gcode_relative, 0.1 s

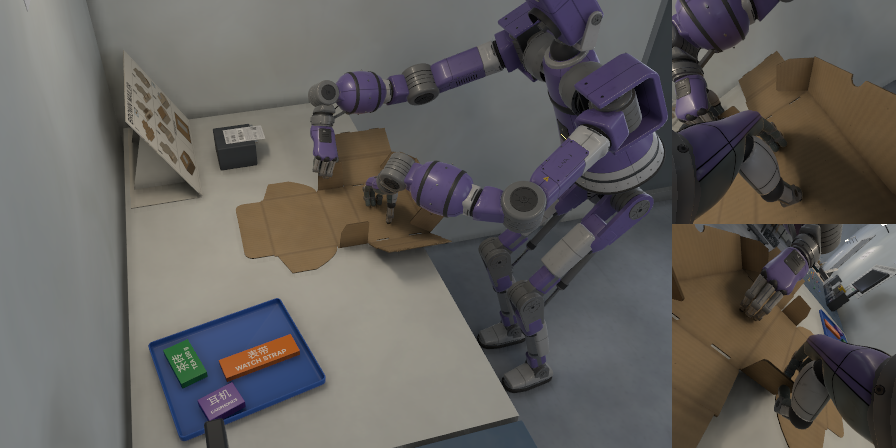R 667 -152 45, 21 -1 -98, 7 100 0, 0, tips 17 36 106, 20 51 108, 6 44 68, -10 41 60. L 542 3 18, 1 0 -100, -5 100 0, 64, tips 15 -8 124, 21 -86 126, 4 -86 125, -12 -86 122. Base. Camera 1015 1231 1063, -21 -74 -64, -96 27 0

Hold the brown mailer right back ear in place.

T1 M100 (middle) 0.0 0.2 -1.5
T1 M100 (ring) 0.0 0.2 -1.8
T2 G91 G1 X0.0 Y0.0 Z0.0 A0.0 B0.0 C0.0 S61.7
